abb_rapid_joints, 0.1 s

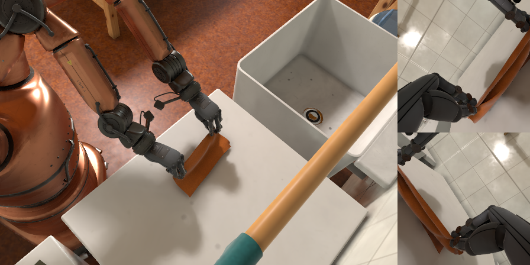R joints -63 75 -69 122 25 -20 34, 542 -178 53, 36 -27 -89, 80 -41 45, 0, tips 14 31 106, 20 40 105, 4 41 106, -9 36 47. L joints -1 55 12 91 -40 -16 -5, 634 -48 50, 35 -27 -90, -66 61 -44, 0, tips 12 -32 105, 21 -40 105, 6 -42 106, -9 -36 47. Torso joints 65. Camera 517 -526 894, 8 49 -87, 100 -2 8
T_ROB_R: MoveAbsJ [-63.1,74.8,-69.2,122.0,25.4,-19.9,33.8], vmax, fine, tool0;
T_ROB_R: g_MoveTo 0.0;
T_ROB_R: Set_thumb [13.5,30.8,105.5];
T_ROB_R: Set_index [20.3,40.3,104.9];
T_ROB_R: Set_middle [3.7,40.6,105.6];
T_ROB_R: Set_ring [-8.7,36.2,46.9];
T_ROB_L: MoveAbsJ [-1.3,54.8,12.3,90.6,-39.7,-15.9,-5.0], vmax, fine, tool0;
T_ROB_L: g_MoveTo 0.0;
T_ROB_L: Set_thumb [12.4,-32.2,105.4];
T_ROB_L: Set_index [20.8,-39.8,104.8];
T_ROB_L: Set_middle [5.9,-42.2,105.6];
T_ROB_L: Set_ring [-8.5,-36.2,46.7];
Set_torso [65.3];

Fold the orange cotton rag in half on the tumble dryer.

T_ROB_R: MoveAbsJ [-66.2,80.4,-67.5,125.1,30.4,-23.2,36.0], vmax, fine, tool0;
T_ROB_R: Set_thumb [14.4,47.2,99.7];
T_ROB_R: Set_index [18.4,35.2,103.3];
T_ROB_R: Set_middle [4.1,34.0,102.1];
T_ROB_R: Set_ring [-8.7,35.4,47.3];
T_ROB_L: MoveAbsJ [-0.1,54.4,9.8,96.5,-38.5,-24.4,-7.6], vmax, fine, tool0;
T_ROB_L: Set_thumb [14.2,-48.5,99.7];
T_ROB_L: Set_index [18.0,-33.1,102.1];
T_ROB_L: Set_middle [4.8,-35.4,102.2];
T_ROB_L: Set_ring [-8.5,-35.9,46.6];
